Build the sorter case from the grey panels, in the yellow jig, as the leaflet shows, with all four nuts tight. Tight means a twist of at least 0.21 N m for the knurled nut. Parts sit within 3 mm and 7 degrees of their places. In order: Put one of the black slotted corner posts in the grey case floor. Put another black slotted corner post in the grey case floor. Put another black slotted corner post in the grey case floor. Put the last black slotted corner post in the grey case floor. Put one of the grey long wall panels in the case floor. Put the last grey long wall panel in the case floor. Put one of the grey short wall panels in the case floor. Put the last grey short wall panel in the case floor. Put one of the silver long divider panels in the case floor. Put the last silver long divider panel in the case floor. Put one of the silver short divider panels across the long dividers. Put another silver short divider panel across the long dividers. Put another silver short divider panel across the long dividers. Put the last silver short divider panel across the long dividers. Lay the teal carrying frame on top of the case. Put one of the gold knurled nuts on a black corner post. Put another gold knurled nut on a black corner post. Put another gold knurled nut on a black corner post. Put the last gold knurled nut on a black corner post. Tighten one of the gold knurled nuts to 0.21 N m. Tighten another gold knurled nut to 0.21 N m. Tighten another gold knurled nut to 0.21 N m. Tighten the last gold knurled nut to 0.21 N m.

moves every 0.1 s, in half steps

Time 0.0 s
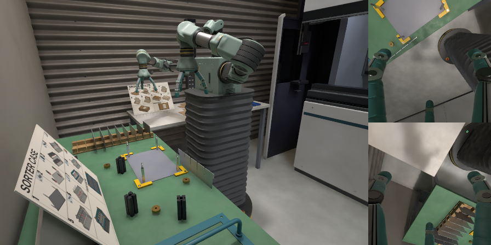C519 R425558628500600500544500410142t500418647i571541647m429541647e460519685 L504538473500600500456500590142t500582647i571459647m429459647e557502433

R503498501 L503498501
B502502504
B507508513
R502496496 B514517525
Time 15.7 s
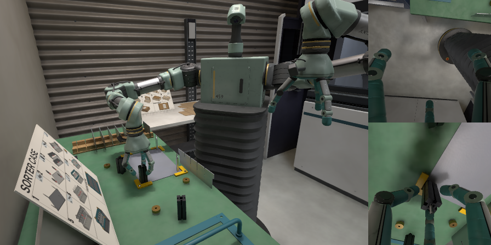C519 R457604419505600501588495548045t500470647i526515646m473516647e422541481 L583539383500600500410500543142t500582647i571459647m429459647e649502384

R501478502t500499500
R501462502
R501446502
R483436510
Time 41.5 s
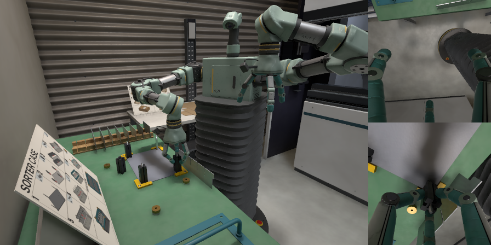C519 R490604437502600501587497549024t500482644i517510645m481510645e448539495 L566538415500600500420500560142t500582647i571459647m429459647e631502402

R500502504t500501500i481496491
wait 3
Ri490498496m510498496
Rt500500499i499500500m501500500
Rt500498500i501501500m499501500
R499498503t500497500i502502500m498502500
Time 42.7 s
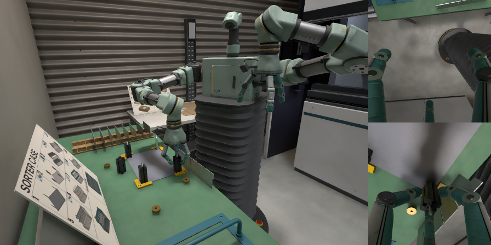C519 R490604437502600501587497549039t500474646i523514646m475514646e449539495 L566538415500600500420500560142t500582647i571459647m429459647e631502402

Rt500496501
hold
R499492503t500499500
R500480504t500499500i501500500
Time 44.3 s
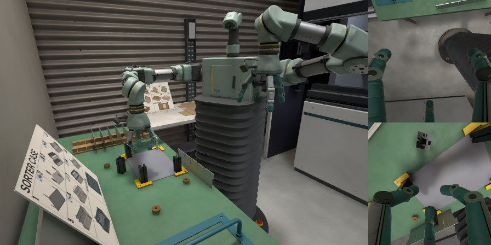C519 R452589438502600501557499582046t500469646i527515646m473515647e438523507 L566538415500600500420500560142t500582647i571459647m429459647e631502402

R375504508497458502500
R388508507497462502500
R412516505498470504500
R440520505499480503500
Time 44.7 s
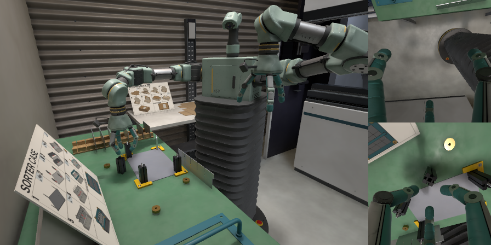C519 R434590438501600500539500592046t500469646i527515646m473515647e437522510 L566538415500600500420500560142t500582647i571459647m429459647e631502402

R465520504499488503500
hold
R495504503
R499500503500498500500
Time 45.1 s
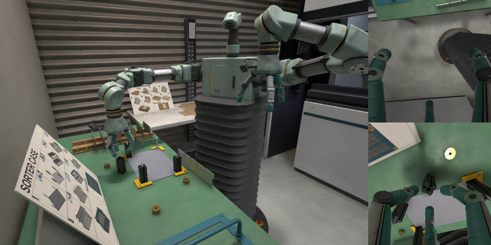C519 R431593439500600500536500593046t500469646i527515646m473515647e437523510 L566538415500600500420500560142t500582647i571459647m429459647e631502402

R499498503
hold
hold
R501508502
R500520500498498501500
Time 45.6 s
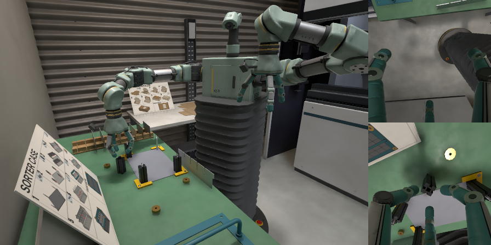C519 R431593439501600500535500594046t500469646i527515646m473515647e437524509 L566538415500600500420500560142t500582647i571459647m429459647e631502402

R498532501
R498538501
R499540503
R499538503
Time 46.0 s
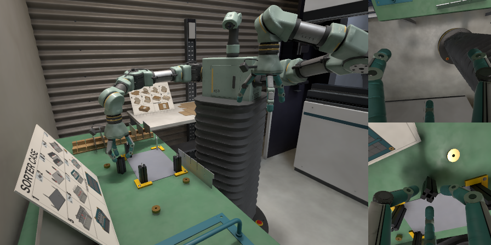C519 R430599438500600499534501594046t500469646i527515646m473515647e437527509 L566538415500600500420500560142t500582647i571459647m429459647e631502402

R500532504
R499524503
R501514502
R501508502
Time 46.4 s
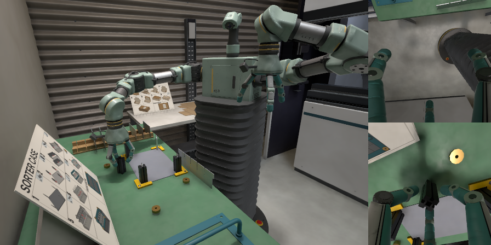C519 R430604438500600499534501594046t500469646i527515646m473515647e438530509 L566538415500600500420500560142t500582647i571459647m429459647e631502402

hold
hold
hold
Rt500504500i497498500m504498500
Rt500511500i490494500m510494500
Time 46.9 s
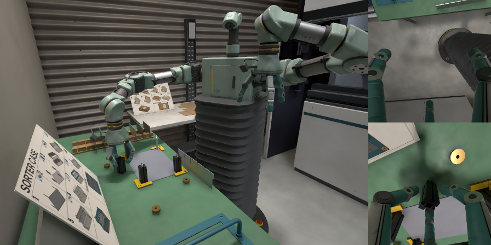C519 R430605438500600499534501594045t500470646i526515646m474515647e438531508 L566538415500600500420500560142t500582647i571459647m429459647e631502402

Rt500501500i498499500m503499499
Rt500506498i492495497m509495497
Rt500505500i495498500m505497500
Rt500506499i494497498m506496498
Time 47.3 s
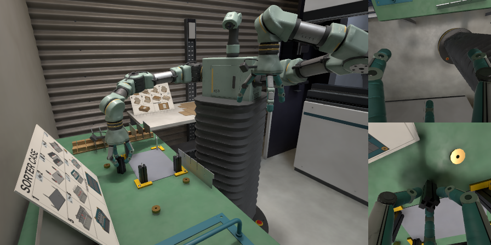C519 R430605438500600499534501594029t500478645i520511646m481511646e438531508 L566538415500600500420500560142t500582647i571459647m429459647e631502402

Rt500508497i489494495m511494495
Rt500511494i483491490m517491490
Ri484492491m517492491
Rt500509496i484493492
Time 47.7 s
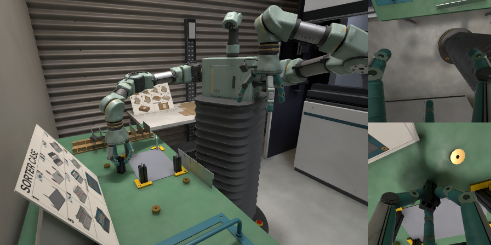C519 R430605438500600499534501594024t500481644i518508645m482509645e438531508 L566538415500600500420500560142t500582647i571459647m429459647e631502402

Ri484494493
hold
hold
R502482503m516494492
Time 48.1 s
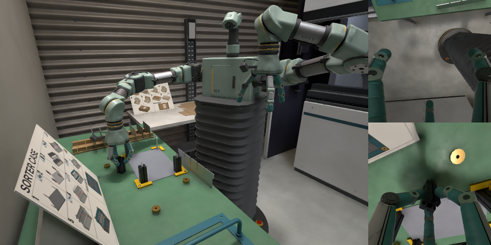C519 R430605438500600499534501594024t500482644i518509645m482509645e438531508 L566538415500600500420500560142t500582647i571459647m429459647e631502402

R503466505500498500500
R515444521500488500500
R527428542500478500500
R541424566500468500500
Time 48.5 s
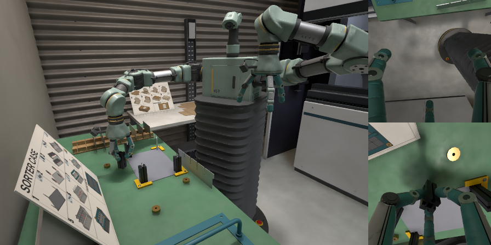C519 R432598440500600499529501596024t500482644i518509645m482509645e436526512 L566538415500600500420500560142t500582647i571459647m429459647e631502402

R550430586500462500500
R557444597500456500500i483495492m517494492
R560454602502454499500e473476581
R561458604502454499500
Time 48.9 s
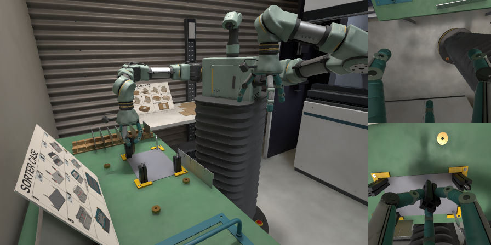C519 R440588455500600499507501600024t500482644i518509645m482509645e430519525 L566538415500600500420500560142t500582647i571459647m429459647e631502402

R560458606502454499500
R562458605502454499500
R563462604502454499500
R562464603502454499500
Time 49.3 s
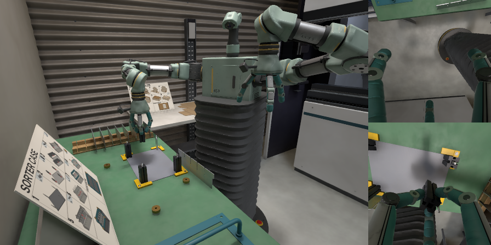C519 R450582471500600499481501598023t500482644i518509645m482509645e427515539 L566538415500600500420500560142t500582647i571459647m429459647e631502402

R560468599501456497500
R553476592501460497500t500507497i483495492m518495492
R545488578502466499500
R532504555502476499500
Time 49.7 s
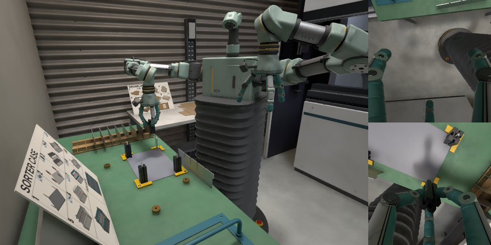C519 R459578486500600499459501591024t500482644i518509645m482509645e427513550 L566538415500600500420500560142t500582647i571459647m429459647e631502402

R522518534502484499500i482495492
hold
R504510507
R502502503i482495492
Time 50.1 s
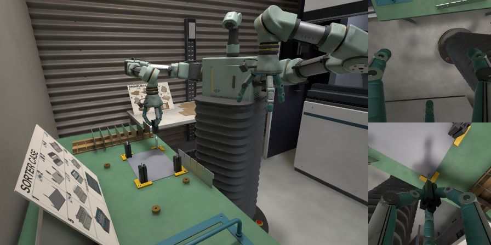C519 R462581490501600500453500588024t500482644i518509645m482510645e427514552 L566538415500600500420500560142t500582647i571459647m429459647e631502402

Rm518495491
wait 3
Ri481495491m519495491
R502498499t500506497
hold
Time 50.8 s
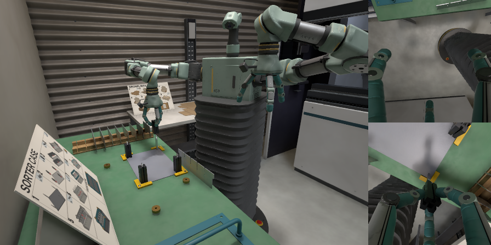C519 R462581490501600500453500588023t500482644i518510645m482510645e426515552 L566538415500600500420500560142t500582647i571459647m429459647e631502402

hold
Rt500506498
hold
hold
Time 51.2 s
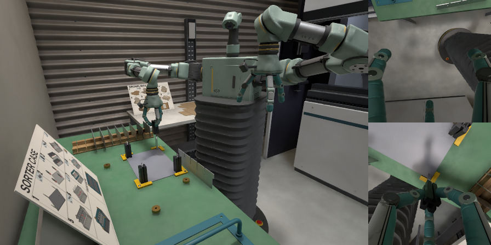C519 R462581490501600500453500588024t500482645i518510645m482510645e426515551 L566538415500600500420500560142t500582647i571459647m429459647e631502402

R503498501499502503500
R503502498503502505500
R505506497503504505500t500505497
R505510497
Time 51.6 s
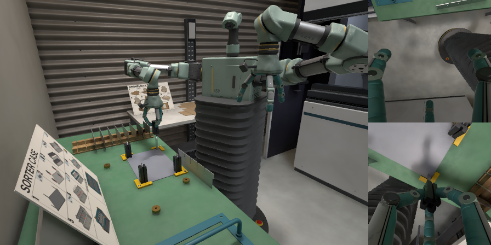C519 R462582490499600501454499589024t500482645i518510645m482510645e427515549 L566538415500600500420500560142t500582647i571459647m429459647e631502402

R503512501
R501512502t500505498i480496491
R502512503
R501512502m519496491
